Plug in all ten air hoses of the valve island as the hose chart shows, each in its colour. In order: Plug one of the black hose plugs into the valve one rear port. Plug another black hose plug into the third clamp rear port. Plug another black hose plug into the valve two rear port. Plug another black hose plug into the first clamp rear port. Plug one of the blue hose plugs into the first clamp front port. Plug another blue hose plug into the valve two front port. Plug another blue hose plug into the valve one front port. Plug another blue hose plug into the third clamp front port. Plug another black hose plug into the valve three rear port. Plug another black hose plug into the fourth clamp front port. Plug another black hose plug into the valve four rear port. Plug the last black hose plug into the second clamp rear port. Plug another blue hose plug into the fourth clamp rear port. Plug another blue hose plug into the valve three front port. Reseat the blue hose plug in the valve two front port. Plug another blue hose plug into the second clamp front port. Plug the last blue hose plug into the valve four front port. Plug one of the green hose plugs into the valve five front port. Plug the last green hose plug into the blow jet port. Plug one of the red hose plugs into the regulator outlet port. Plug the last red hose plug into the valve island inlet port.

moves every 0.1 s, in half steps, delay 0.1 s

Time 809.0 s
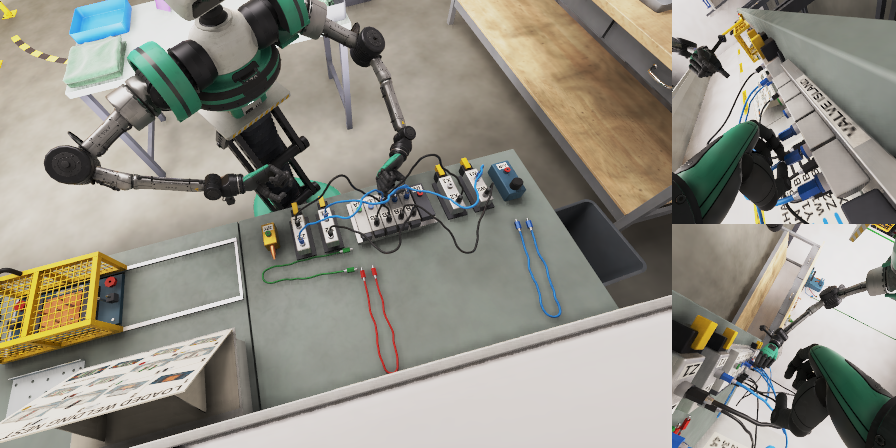C562 R442700388587526459543500590012t517528607i517566608m506543574r490540566l479539559e317645378 L523720390529513405595501530000t514461606i519446608m507455563r490457556l478458551e506675512

L505526504
L505528504
hold
hold
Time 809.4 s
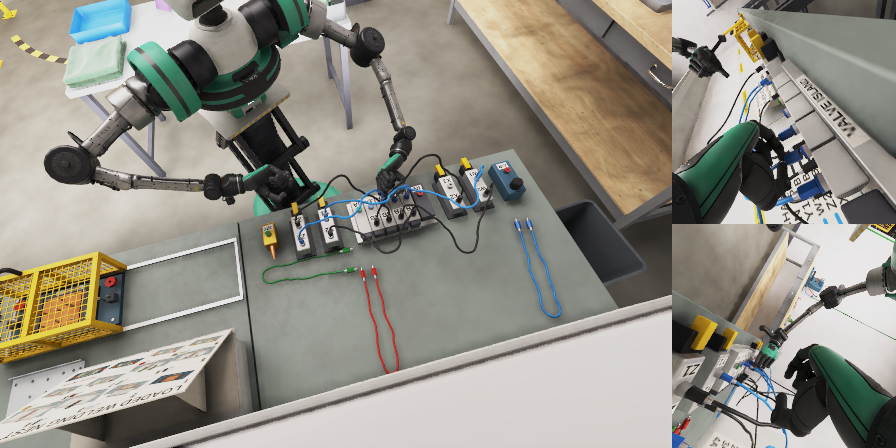C562 R442699388587526459543500590012t517528607i517566608m506543574r490540566l479539559e317645378 L523721390529513405595501530000t514461606i519446608m507455563r490457556l478458551e506675512

hold
L505528507
hold
L507530507
L508530509
hold
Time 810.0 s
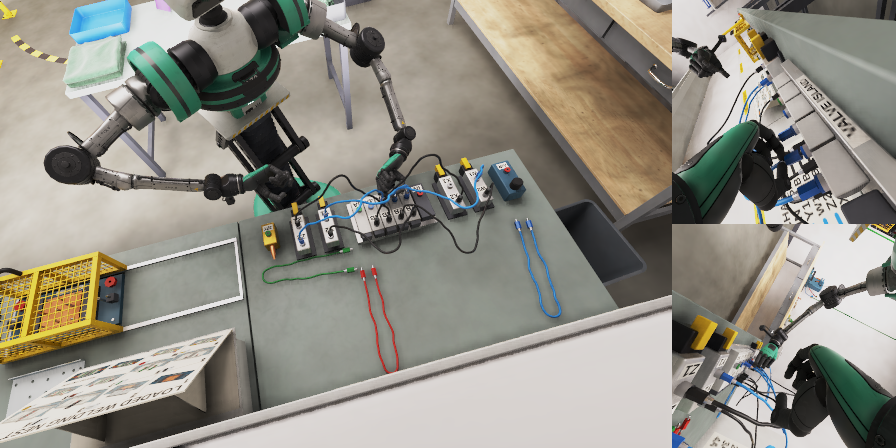C562 R442699388587526459543500590012t517528607i517566608m506543574r490540566l479539559e317645378 L523721390529513405595501530000t514461606i519446608m507455563r490457556l478458551e506675512

hold
L505526504t505484491i503516490
Lt505487493i503513492
L505528504t504490495i502511494m500501501r500501501l501501501
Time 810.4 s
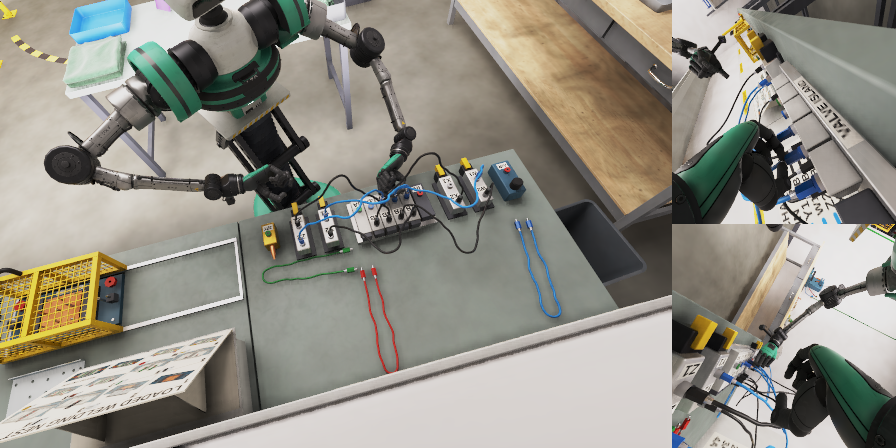C562 R442699388587526459543500590012t517528607i517566608m506543574r490540566l479539559e317645378 L524721391529513405595501530000t514461606i519446608m507455563r490457556l478458551e506675512

L505528504
Lt505489494i503512493m500501502r500501502l501501502
hold
Lt505487493i503513492
hold
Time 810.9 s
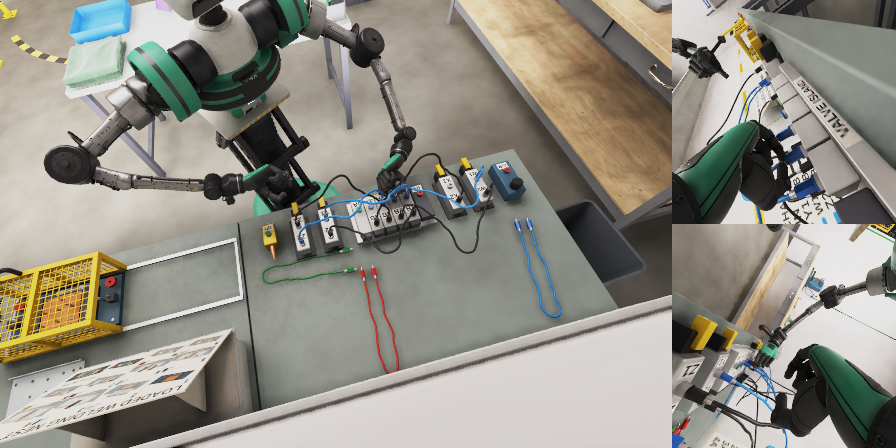C562 R442699388587526459543500590012t517528607i517566608m506543574r490540566l479539559e317645378 L524722391529513405595501530000t514461606i519445608m507456565r490458558l479459553e506675512

Lt505486492i503514491
L502524503
L502520503t505485491i503515490m500500499r500500499l500500499
L502514503
L504508502t505484490i503516489r500499499l500499499
L504502502
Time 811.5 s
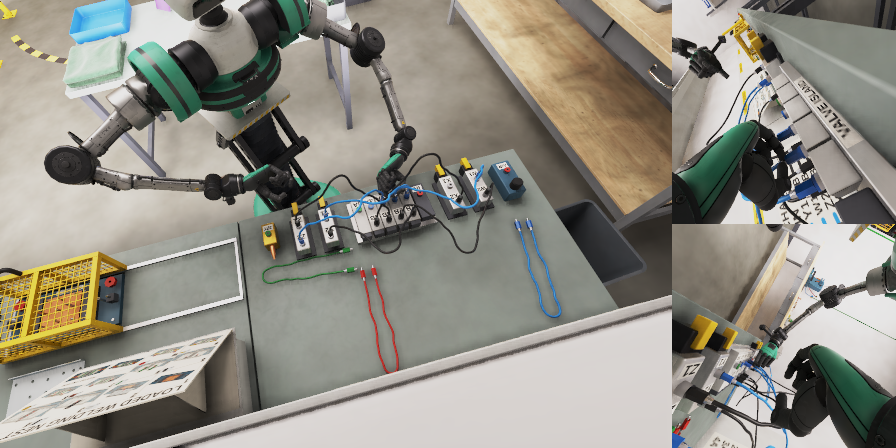C562 R442700387587526459543500590012t517528607i517566608m506543574r490540566l479539559e317645378 L524721391530514405595501530000t515461606i519445608m507456564r490458557l478459552e506675512

L504496502
L504492502t505483489i503517488m500499499r500500499l500500499
L504488502
L503484501
